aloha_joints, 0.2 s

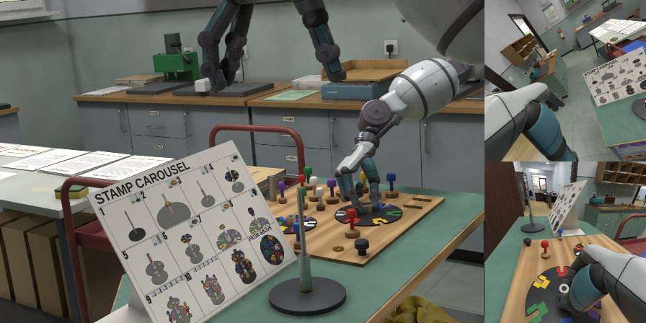R joints 84 65 -90 103 115 -38 -20, 590 -219 33, -33 33 -88, 71 70 0, 7, tips 23 38 154, 23 76 155, 9 54 93. L joints 32 74 34 111 79 -102 11, 510 605 489, 0 0 -100, -100 0 0, 119, tips 21 14 152, 30 -130 154, 6 -130 154. Torso joints 498. Base. Camera 241 1377 590, 38 -89 -25, -93 -37 -10
[0.560, 1.291, 0.599, 1.930, 1.380, -1.788, 0.197, 1.00, 0.021, 0.014, 0.152, 0.030, -0.130, 0.154, 0.006, -0.130, 0.154, 1.472, 1.137, -1.570, 1.799, 2.002, -0.669, -0.348, 0.06, 0.023, 0.038, 0.154, 0.023, 0.076, 0.155, 0.009, 0.054, 0.093, 0.498, 0.000, 0.000, 0.000]

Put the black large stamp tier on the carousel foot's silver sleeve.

[0.560, 1.291, 0.600, 1.930, 1.381, -1.789, 0.197, 1.00, 0.021, 0.013, 0.152, 0.030, -0.130, 0.154, 0.006, -0.130, 0.154, 1.483, 1.149, -1.560, 1.819, 1.998, -0.679, -0.333, 0.00, 0.022, 0.049, 0.150, 0.025, 0.063, 0.151, 0.009, 0.054, 0.089, 0.498, 0.000, 0.000, 0.000]
